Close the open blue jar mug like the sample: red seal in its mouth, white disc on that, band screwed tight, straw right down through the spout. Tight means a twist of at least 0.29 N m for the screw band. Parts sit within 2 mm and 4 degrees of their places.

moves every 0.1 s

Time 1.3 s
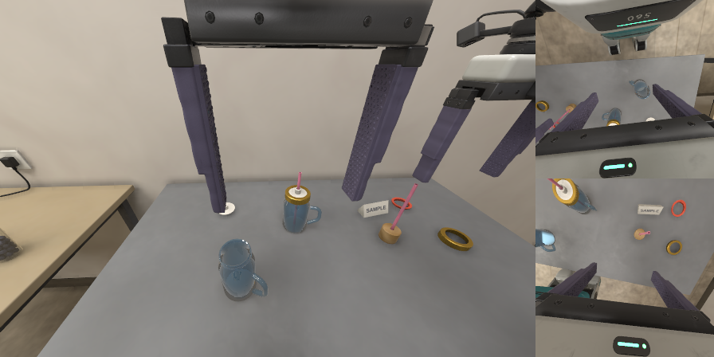C533 R582547316500600501599500512128e616497251 L506535286501600501401501488128e438500277

hold
B505500500
B518500500
B533500500
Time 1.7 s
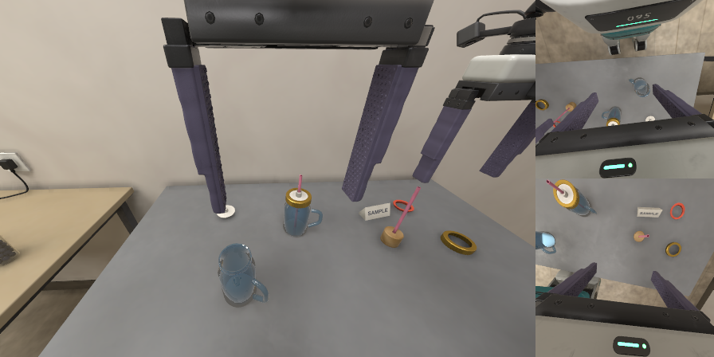C532 R582547317500600502599500512128e616497252 L506535286501600501401501488128e438500278

B542500500
B539500500
B526500500
hold
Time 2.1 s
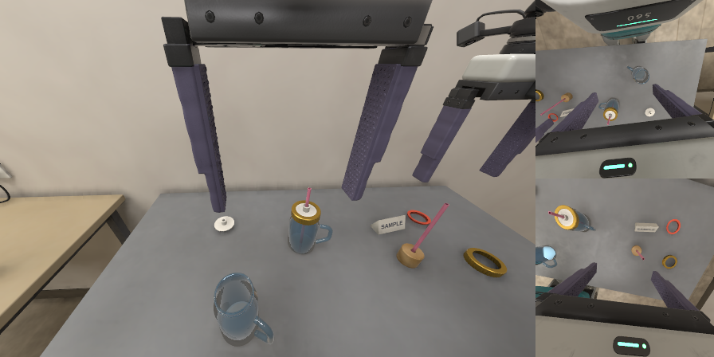C533 R582548316500600500599500511128e616497250 L506535285501600500401501488128e438500275

hold
hold
hold
hold
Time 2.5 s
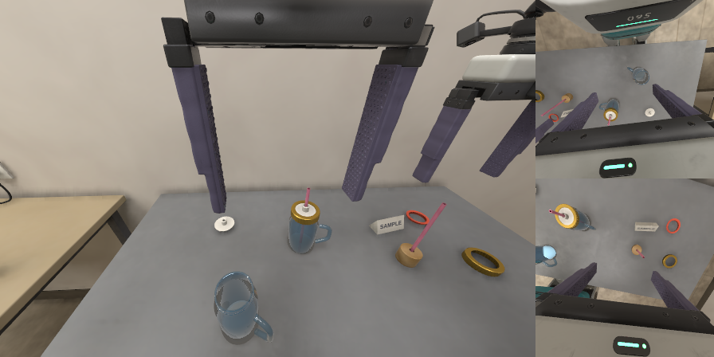C533 R582547316500600501599500512128e616497251 L506535285501600501401501488128e438500276

hold
hold
hold
R502500501500501500500
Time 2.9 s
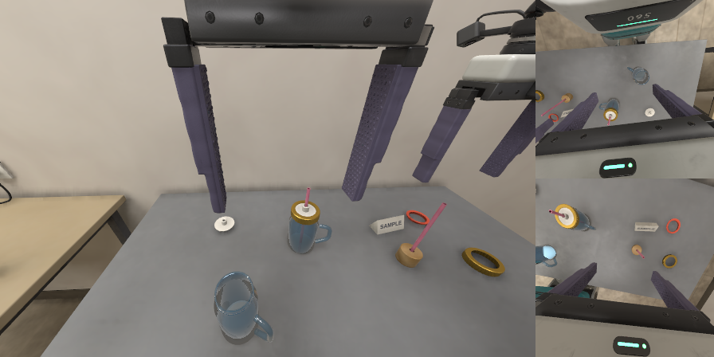C533 R582547316500600501599500511128e616497251 L506535286501600501401501488128e438500276

R507499501501502500500
R513497501502504501500
R519496501503506501500e507504490
R525497501503508502500e508505487
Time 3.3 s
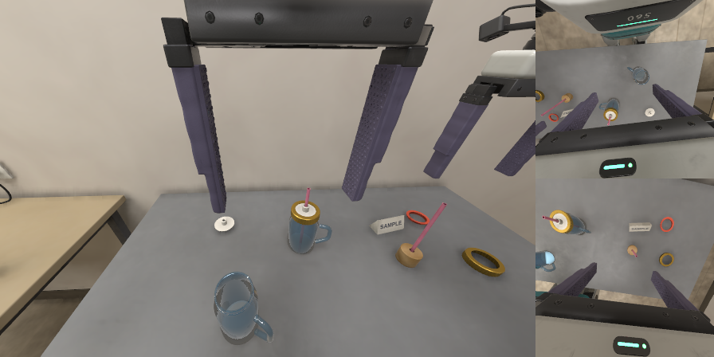C533 R589546317499600504600501504128e618499249 L506535286501600501401501488128e438500277

R530497501504510502500e511509486
R535498500504512502500e513512485
R539500498504513503500e513513484
R542503497503513504500e514517484
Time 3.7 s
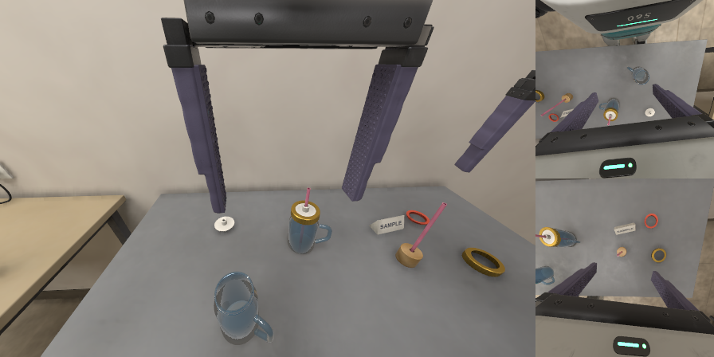C533 R605546317495599511599506486128e624504242 L506535286501600501401501488128e438500277

R544506496503514504500e515521485
R544511494503515504500e515523485
R543516493502515505500e514526486
R541521494501514506500e513528490
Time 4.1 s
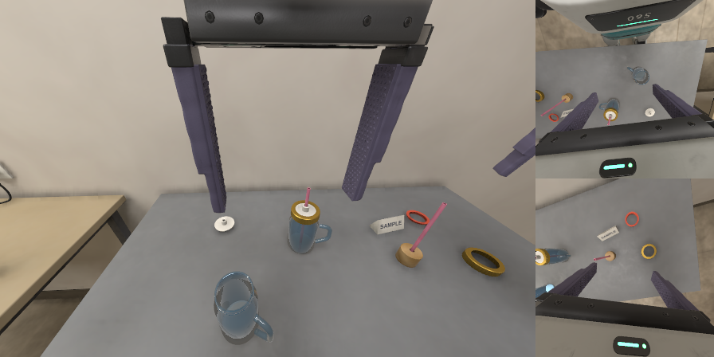C533 R624551314490598517592516465128e631514235 L506535286501600501401501488128e438500277

R538527495500513506500
R533532497499512506500
R527535499498511506500e509532502
R521537502497510506500e507532507
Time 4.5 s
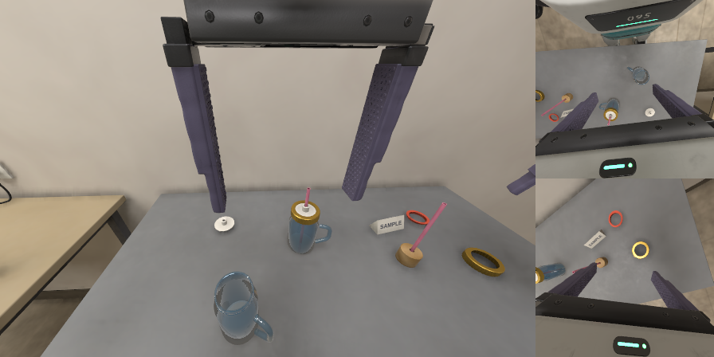C533 R638565314482597518582525449128e635529234 L506535286501600501401501488128e438500277

R514538506496508505500e505532513
R508538509495506504500e503530517
R502535513495505503500e501525521
R498531516495503502500e498522524
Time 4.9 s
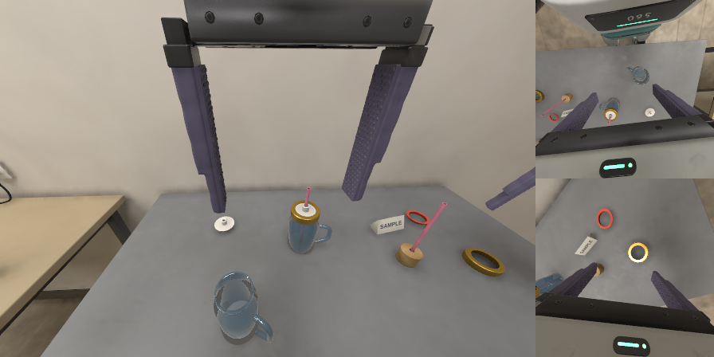C533 R641581319477596513575526440128e637542241 L506535286501600501401501488128e438500277

R495527519495502500500e497520526
R492522521495501499500e494514527 Le499499500
R490516521495500497500e493508528
R490510522496499496500e492504528
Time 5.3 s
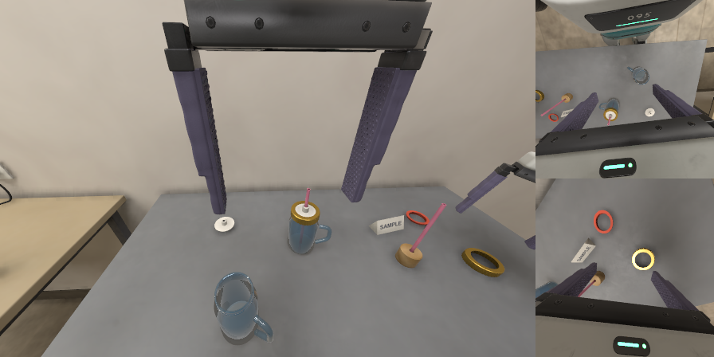C533 R637591328479598506575520437128e634549253 L506535286501600501401501488128e438500277

R491506522497499495500e492499525
R492500521498499494500e491497524
R493496520498499493500e491495522
R495494518498500493500e491494519
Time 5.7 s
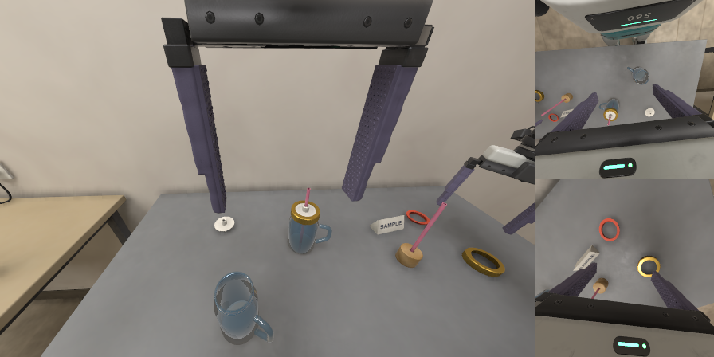C533 R634591336486599502577512438128e629547265 L506535286501600501401501488128e438500276

R497492515499500493500e491492516 Le500500500
R498491513500499493500e492492514
R498490512500500494500e493491510
R499491509500500495500
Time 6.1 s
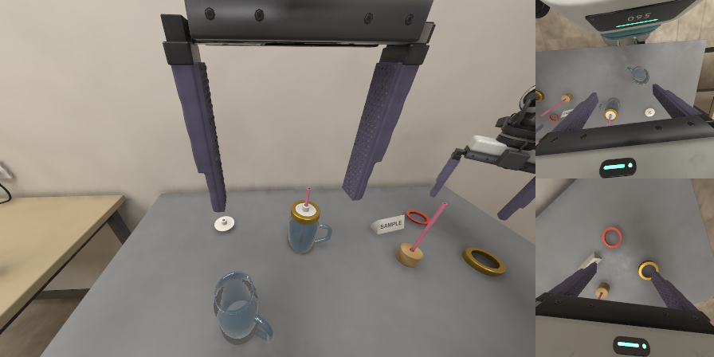C533 R633586342496600500578503438128e626543271 L506535285501600501401501488128e438500276

R499493507500500496500
R500495505500500497500
R500496503
hold
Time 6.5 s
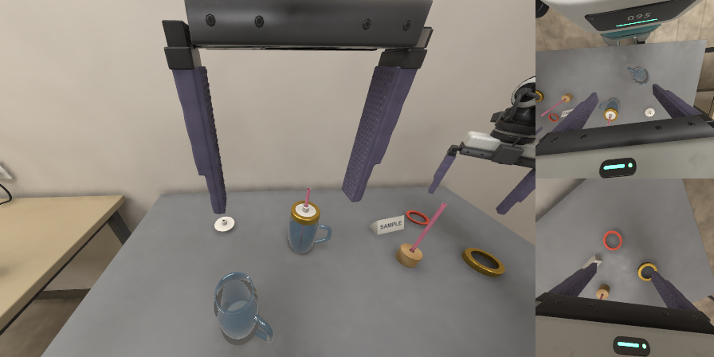C533 R633584344501600500578500438128e624542274 L506535286501600501401501488128e438500277

hold
hold
R500502502 L497502506500499500496e496498498
R500503504500500500495 L493504512500498500489e491495495
R499504507 L488506518500496500500e487493493
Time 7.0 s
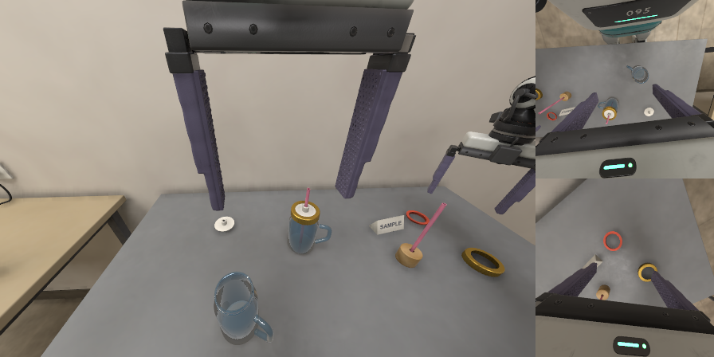C533 R633585345501600500578500438128e623542274 L504536288501600501401501486118e436499276

R499505508500501500489 L484509524500495500489e485492492
R499507510 L480513531500494500500e484493492
R499509511500501500495 L477516536500493500490e485501498
R498510512 L476518538500492500500
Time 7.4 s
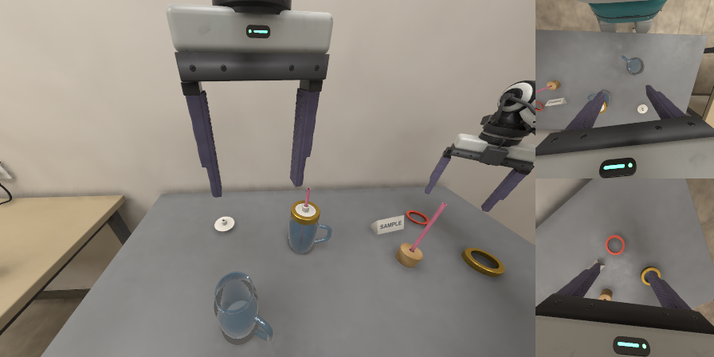C533 R632587349500600500578500437112e620543278 L497541299501600501402501478098e429497273

R499510513500501499495 L477520538500492500489
R499510512 L478522536501493500500
R499510511501501500495 L479524535501493500489
R499511510 L479525534501493500500
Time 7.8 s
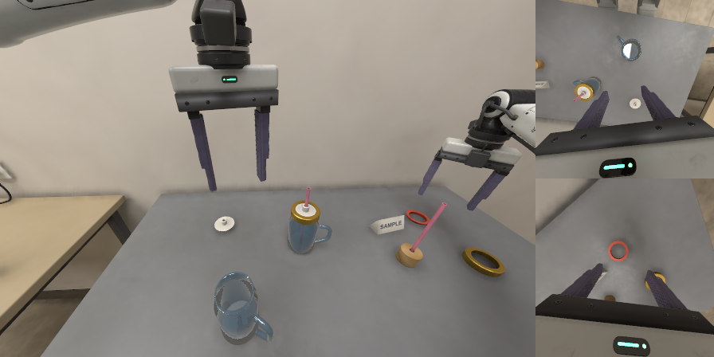C533 R632592354501600500577500436102e617543283 L486551318502600500406502466075e425504278

R499512510500501500494 L480528533501493501490e495513507
R499513509 L481530532500493500500e496514507
R499513509500501500495 L482531532500493500489
R499513508 L482533531501493500500
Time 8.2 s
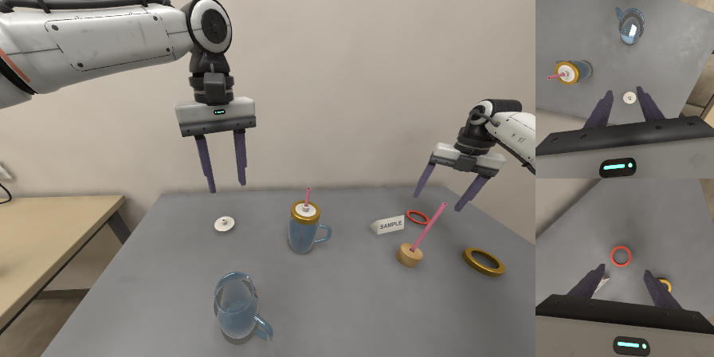C533 R631598359500600500576500435091e612544287 L477564332501600500410501456054e423511281

R499513507501501499495 L483534529501494500490
R499513506501501499500 L484536527501494500500
R499514506500502500500 L486537525501494501497
R500514505 L487539523501495501500e503518507
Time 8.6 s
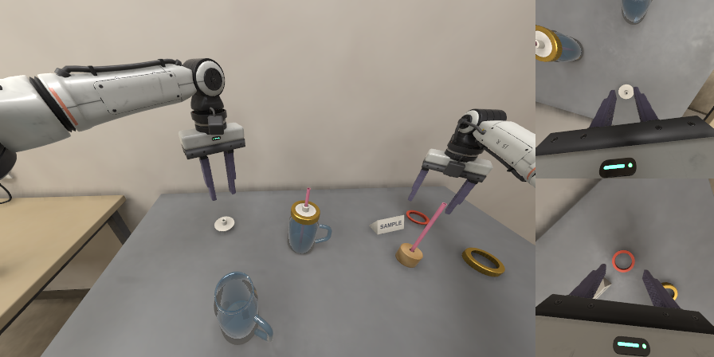C533 R631604362501600500574500433086e609546290 L470580344501600501415501447041e423521286

R500514504500501500500 L488541522501495500500e503519507
R500514503500501500500 L490540518501496500500e503521507
R500513503500501500500 L492538514500496500500e504521506
R500511502 L494533511500497500500
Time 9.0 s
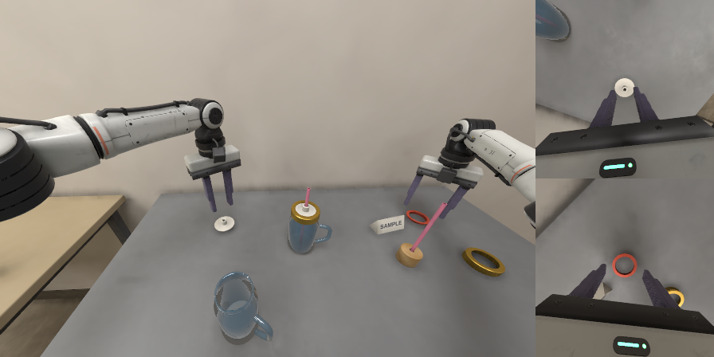C533 R631610363501600500574499432086e607548292 L466596352500600501418501443041e426530289

R500509501500501500500 L496527509501498500500
R500507501 L497519506
R500505501 L497513504501499500500
L498507502
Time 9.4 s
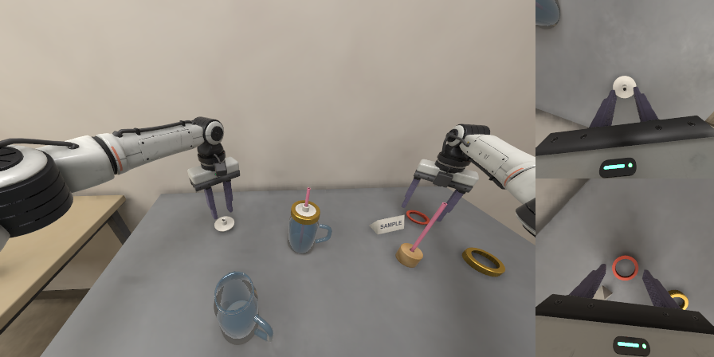C533 R631613363501600500573499432086e606549292 L464607355501600501420501440041e426536290

hold
hold
hold
R500502500500500500497 L501503500500500500497
R500504500500500500493 L501507500500500500493
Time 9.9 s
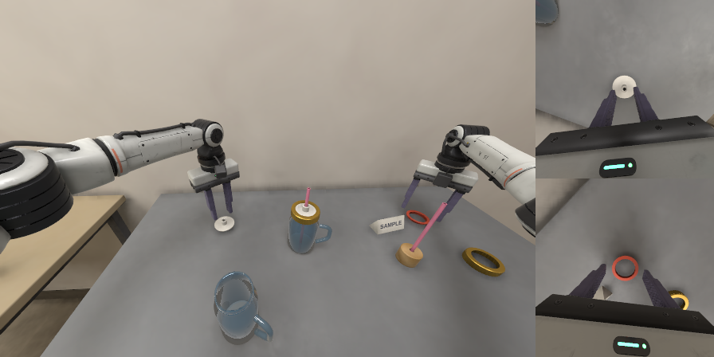C533 R631614363501600500573500432086e606549292 L464608356501600502420501440041e426536290

R500507500 L501512500
R500509499 L500514500500500500490
R500509499 L500514499
R500508500 L500512499
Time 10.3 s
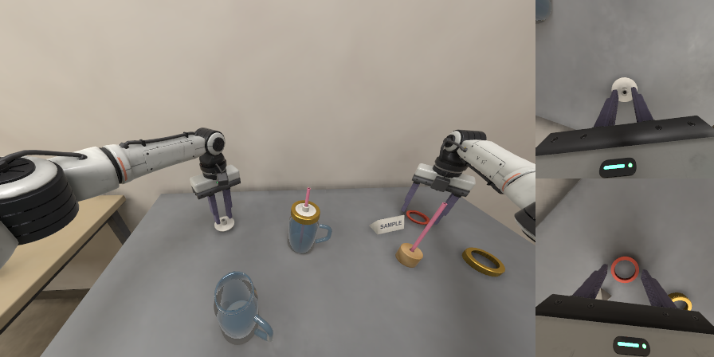C533 R631617363501600500573499432079e606551292 L464614355501600501420501440031e426539290

R500506500 L501510500
R500504500500500500497 L501507500
R501502500 L500504500
hold
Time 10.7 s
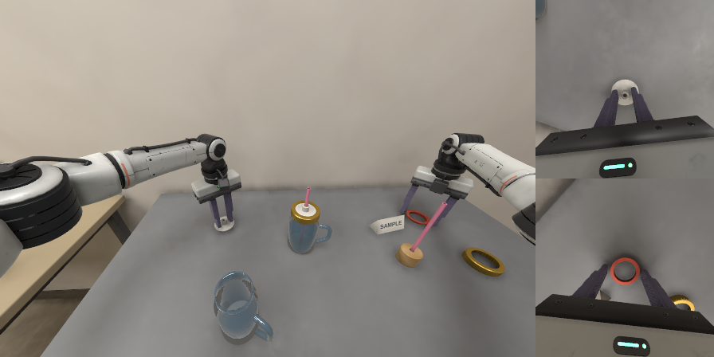C533 R631619363501600500573500432079e606552292 L464617355501600501420501440031e426541290

hold
L500499500
hold
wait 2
R500500500500500500497 L500500500500500500497
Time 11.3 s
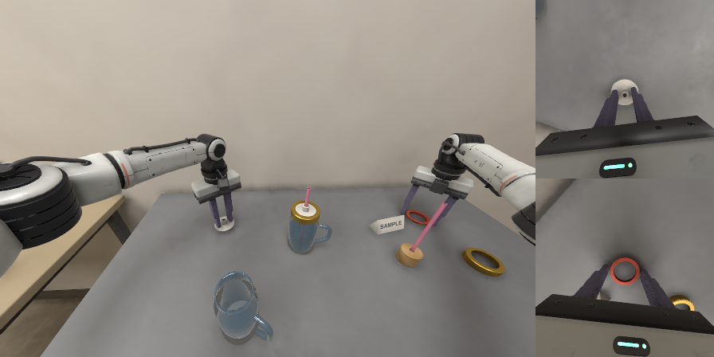C533 R631619363501600500573500432076e606552292 L464617355501600501420501440031e426541290

hold
hold
L500500500500500500497
hold
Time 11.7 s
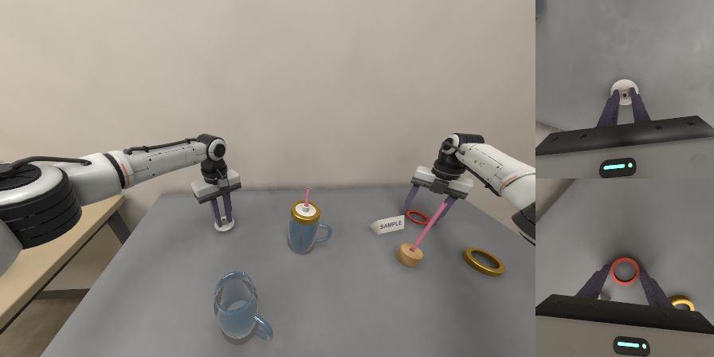C533 R631619363501600500573500432073e606552292 L464617355501600501420501440025e426541290

R500500500500500500497 L500500500500500500497
hold
R500500500500500500497 L500500500500500500497
hold
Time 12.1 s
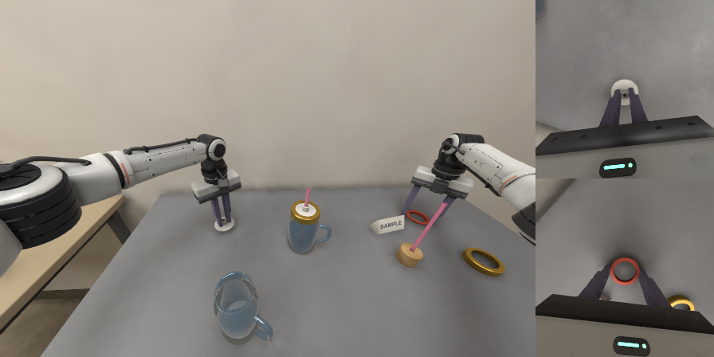C533 R631619363501600500573499432065e606552292 L464617355501600501420501440017e426541290

R500500500500500500497 L500500500500500500497
hold
R500500500500500500497 L500500500500500500497
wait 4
R500493499 L500499500
R500484499 L500497500
R500475498 L500495500
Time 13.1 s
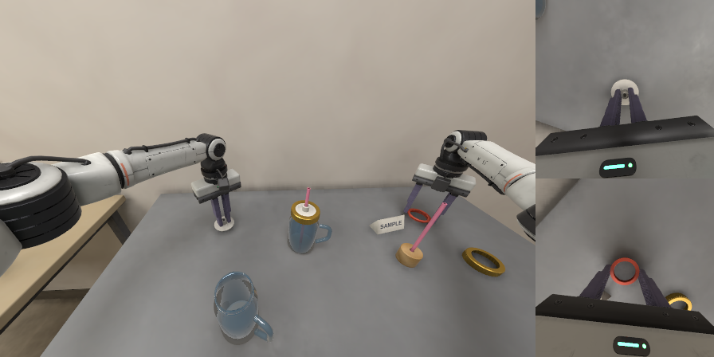C533 R631616363501600500573499431065e607550291 L464617355501600501420501440017e426541290

R499468496 L500494500
R498460494 L500492500
R497454493 L500490499e501491500
R494452491500499500500 L500490499
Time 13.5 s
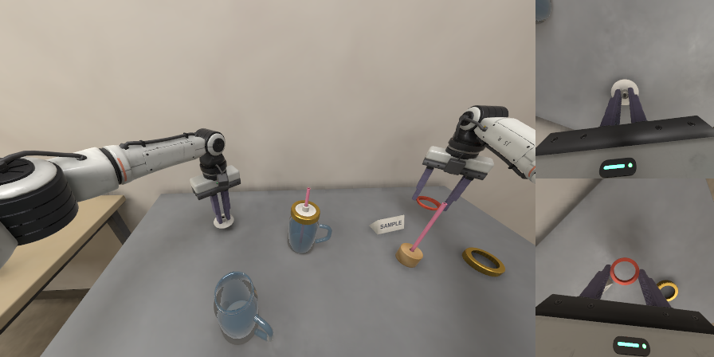C533 R630601361501600501573500432065e610544289 L464614355501600501420501440017e426538290

R491453488500498500500 L500490500
R486455487500496500500 L500491499
R480457486499494500500 L499490499
R475459484499493500500e506484491 L499490499
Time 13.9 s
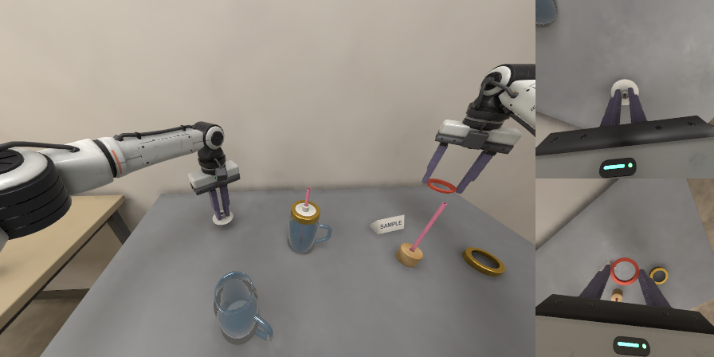C533 R624578355502600501577499436065e614537285 L464609355501600502420501440017e425536290

R473461483500492501500e508479487 L500491499
R468466481500490501500e508476485 L500491499
R463473479499489501500e507478484 L500491499
R459482477499488501500e506483488 L500490499
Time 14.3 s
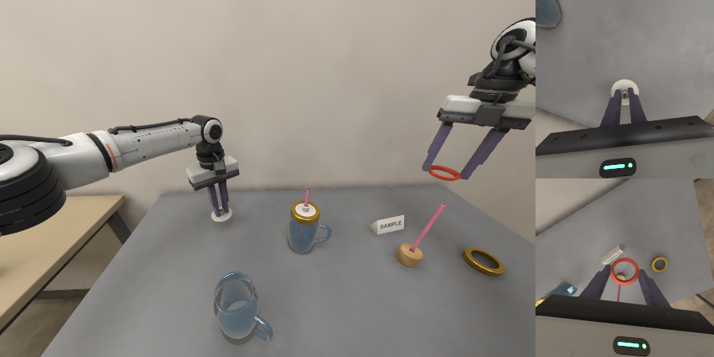C533 R610563347502600502585499448065e618528278 L464605355501600501420501440017e425534289

R457489477499486501500e505489489 L500490499
R456493478499485501500e503489491 L500490499
R454495478499485501500e500485493 L499491499
R453496479499485501500e497481493 L498491499
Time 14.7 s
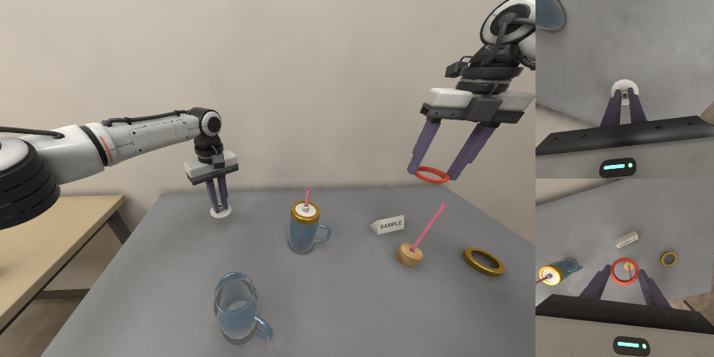C533 R590559337502600501595499468065e619522273 L464601354501600501420501440017e425531289

R453496479499485501500e495483496 L498491498
R453497479499485501500e493488502 L499491497
R452499480499485501500e492491505 L500491496
R452500480500485501500 L500491496
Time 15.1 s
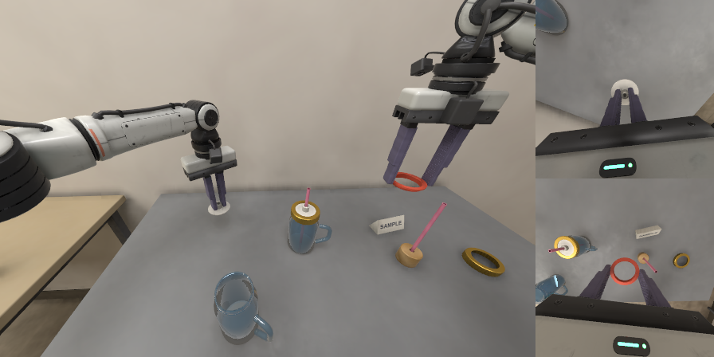C533 R570558327502600501600498490065e616516274 L463597353501600502420501440017e423529288

R452501480500486501500 L499491496
R453503480499486502500 L499491496
R453504480499485501500e484490511 L499492496
R453505480499485501500e481489512 L499492495
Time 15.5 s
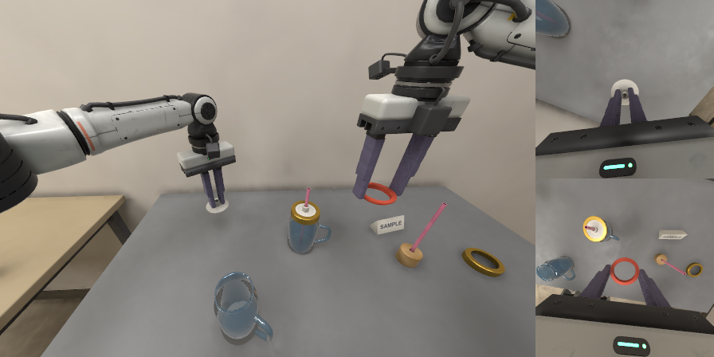C533 R549559318501600501599499512065e610513278 L463593351501600501420501440017e422527287

R453505479499485501500e479490513 L498492495
R453506479500486501500e476491514 L498492495
R454507479500486501500e474491514 L499492494
R454509479499486501500e471491514 L499493494
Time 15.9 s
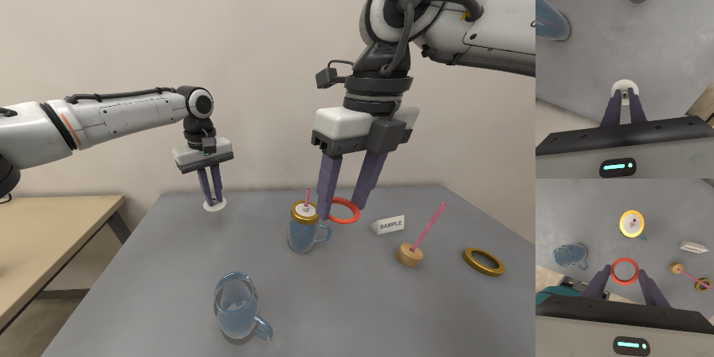C533 R529562308501600501594499534065e599508284 L462589349501600502420502440017e419525286

R454509480499486501500 L498493494
R455510480500487501500 L498493494
R455512479500487501500 L498493494
R456514479500487501500 L498493494
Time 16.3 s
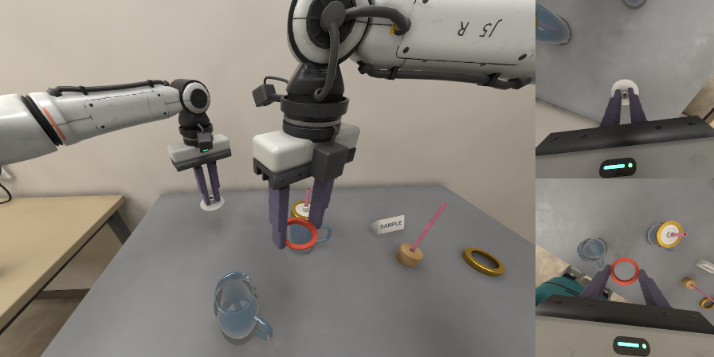C533 R509567299501600501585499553065e584505291 L461586346501600502420501440017e417523284

R457515480500488501500 L498493494
R462519483500490501500 L499493494
R467523485500492501500 L499494494
R474523488500494501500 L499495495
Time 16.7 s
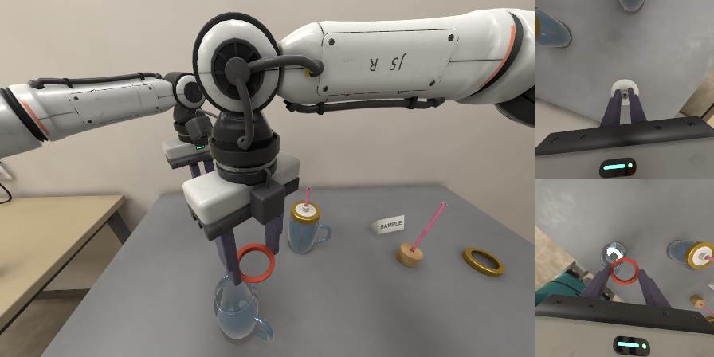C533 R492575291500600501575499566065e567506296 L460583343501600502420502440017e415521283

R479520491500495501500 L499496496
R485515493500496501500 L500497497
R490511495 L500498498
R495506498500499500500
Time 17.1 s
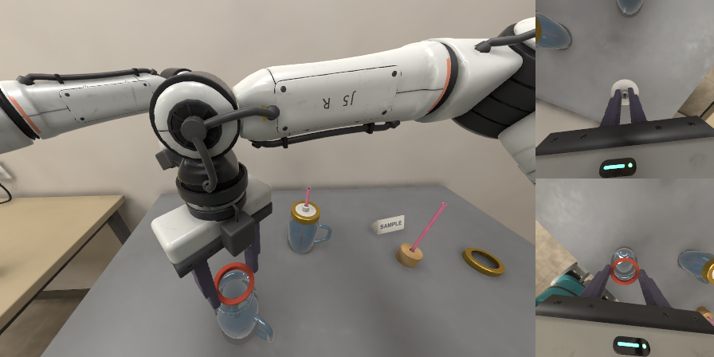C533 R485582287500600501572499570065e560509298 L460582342501600502420501440017e414520282

L500499499
hold
R500500500 L500500500
hold
hold
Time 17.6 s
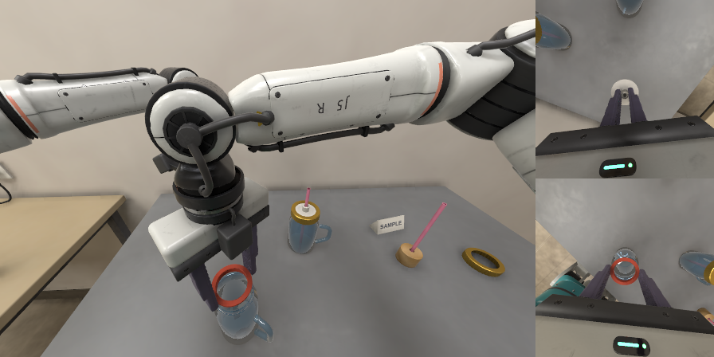C533 R484583287500600501571499570065e559509298 L460582342501600501420501440017e414520282

R500501500
R501503500
R501504501
R500505501
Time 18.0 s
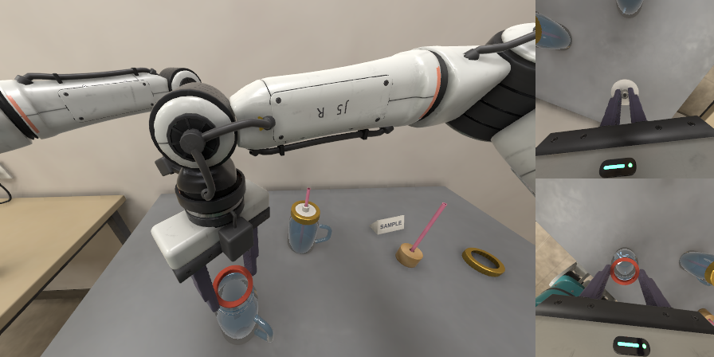C533 R484584287500600501571499570065e559510298 L460582342501600501420501440017e414520282

R500505500
R500505500
R500505500
R500505500
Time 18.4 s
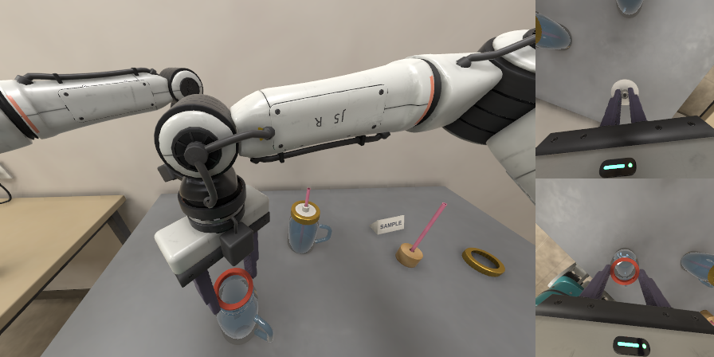C533 R484586287500600501571499570065e559511299 L460582342501600501420501440017e414520282

R500505500
hold
R500502500
hold
hold
R500500500
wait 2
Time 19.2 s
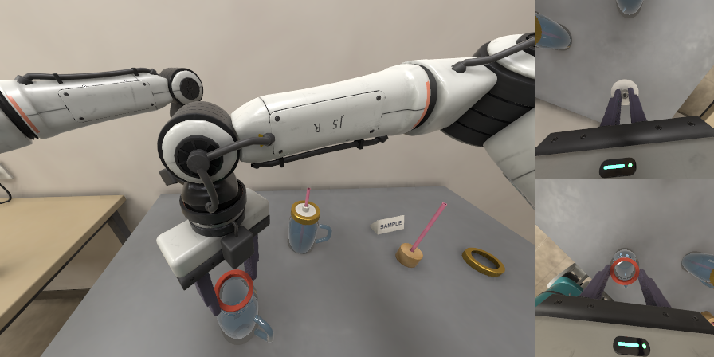C533 R484588287500600501571499570065e559512299 L460582342501600501420501440017e414520282

hold
hold
hold
R500500499500500500517
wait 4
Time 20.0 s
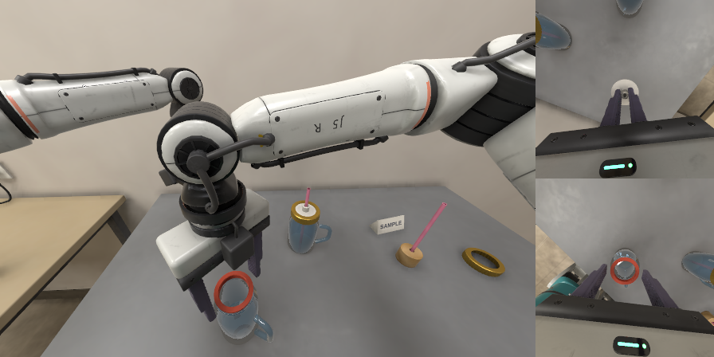C533 R484588287500600501571499570082e559512299 L460582342501600501420501440017e414520282

hold
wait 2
R502493501 L501499498
R505485502499501500500 L502498496
R510478504499503500500 L503497493500499500500
